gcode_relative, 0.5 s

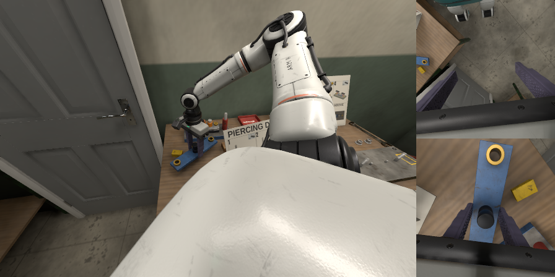R 374 -451 49, 0 0 -100, 96 -27 0, 56. L 367 71 491, 0 0 -100, 0 100 0, 128. Base. Head -62 40. Camera 111 -76 515, 35 -67 -65, -88 -47 0

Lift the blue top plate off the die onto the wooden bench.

T1 G91 G1 X0.5 Y3.8 Z-33.5 A-0.1 B0.0 C0.9 S45.7
